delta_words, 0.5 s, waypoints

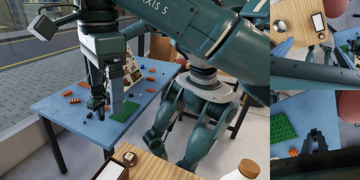R -166 502 602, -1 100 0, -56 0 -83, 14. L -61 165 277, 0 100 0, -50 0 87, 110. Base. Camera 575, 0 50 86, 100 0 0

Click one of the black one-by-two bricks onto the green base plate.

R right 40 away 67 cw 33 close 14 L right 0 B500500500
